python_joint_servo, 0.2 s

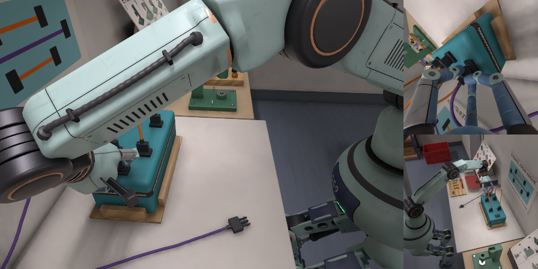R joints -26 51 53 -42 89 9, 577 124 147, 2 -67 -74, 89 35 -29, 19, tips 0 -23 145, -5 -3 132, -20 15 146. Torso joints 187. Base. Camera 374 465 499, 6 -79 -61, -100 -7 0
arm.servo_j([-0.461, 0.886, 0.923, -0.741, 1.553, 0.159])
arm.gripper.move(0.019)
arm.move_thumb(0.000, -0.023, 0.145)
arm.move_index(-0.005, -0.003, 0.132)
arm.move_middle(-0.020, 0.015, 0.146)
torso.move(0.187)
base.move(0.000, 0.000, 0.000)

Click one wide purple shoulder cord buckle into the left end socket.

arm.servo_j([-0.458, 0.901, 0.922, -0.736, 1.538, 0.162])
arm.gripper.move(0.004)
arm.move_thumb(0.001, 0.001, 0.133)
arm.move_index(-0.004, -0.002, 0.132)
arm.move_middle(0.004, -0.014, 0.125)
